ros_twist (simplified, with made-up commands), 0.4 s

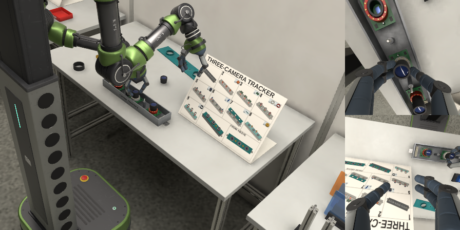R 444 -292 271, 0 0 -100, -22 97 0, 51, tips 0 -35 145, 12 34 146, -12 34 147. L 362 -44 61, 0 0 -100, 89 -46 0, 28, tips 0 23 145, 12 -22 147, -12 -22 146. Base. Camera -598 -1138 1123, 58 51 -63, 71 -70 8

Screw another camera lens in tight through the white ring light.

right_twist: {linear: {x: 0.000, y: 0.000, z: 0.000}, angular: {x: 0.00, y: 0.00, z: 0.00}}
right_gripper: {position: 0.052}
right_thumb: {thumb_x: 0.000, thumb_y: 0.000, thumb_z: 0.000}
right_index: {index_x: 0.000, index_y: 0.000, index_z: 0.000}
right_middle: {middle_x: 0.000, middle_y: 0.000, middle_z: 0.000}
left_twist: {linear: {x: 0.000, y: 0.002, z: 0.001}, angular: {x: 0.00, y: 0.01, z: 0.63}}
left_gripper: {position: 0.037}
left_thumb: {thumb_x: 0.000, thumb_y: 0.010, thumb_z: 0.001}
left_index: {index_x: 0.000, index_y: -0.013, index_z: -0.001}
left_middle: {middle_x: 0.000, middle_y: -0.017, middle_z: 0.000}
cmd_vel: {linear: {x: 0.000, y: 0.000}, angular: {z: 0.000}}
